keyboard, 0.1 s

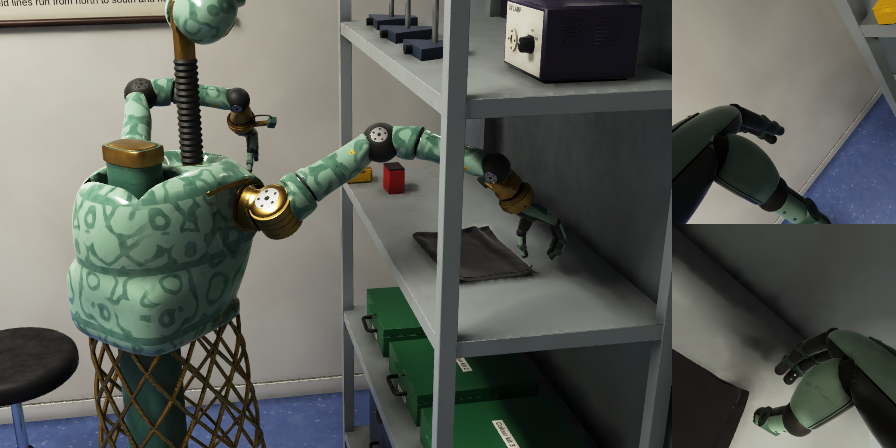R 373 612 1511, 0 100 8, 100 0 6, 36, tips 13 15 104, 18 64 105, 3 64 105. L -212 576 2021, 0 100 0, -2 0 -100, 81, tips 13 10 103, 18 -89 104, 3 -89 105. Camera 665, 0 34 94, 100 1 0

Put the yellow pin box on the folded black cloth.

L> f9 w1
